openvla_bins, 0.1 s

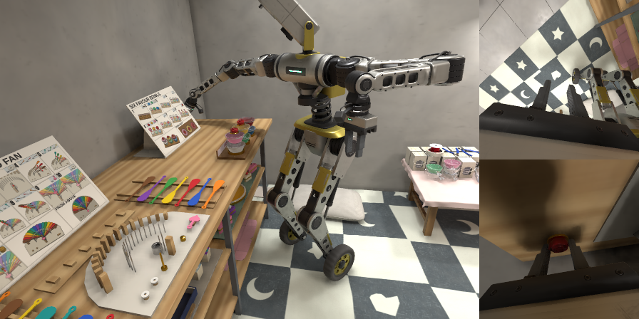R -370 -248 1850, -47 75 46, -17 43 -89, 37. L 354 -27 887, 9 90 43, -42 -36 84, 32. Base. Camera 552, -9 -90 -43

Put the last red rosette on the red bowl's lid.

127 123 125 128 128 128 69 128 128 128 128 128 128 75 128 128 128
